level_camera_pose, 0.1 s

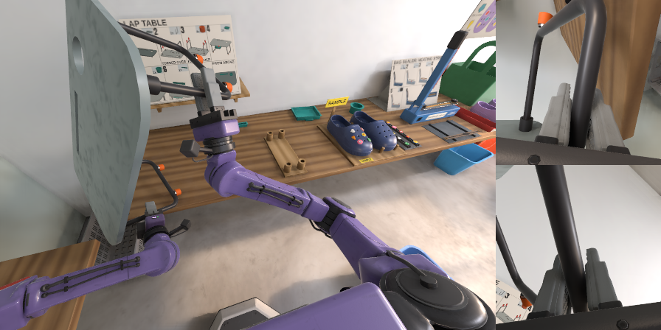R -90 143 375, -20 -80 57, 79 -47 -38, 20. L -337 553 311, -53 24 81, -21 89 -40, 20. Base. Head -16 47. Camera 620, 0 73 68, 100 0 0
R478536344480420557579453462020 L416638328447524581479589460020 B500500500 E500500

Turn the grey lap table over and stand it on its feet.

R493551345497417556592476469000 L407634323436507576459581458000
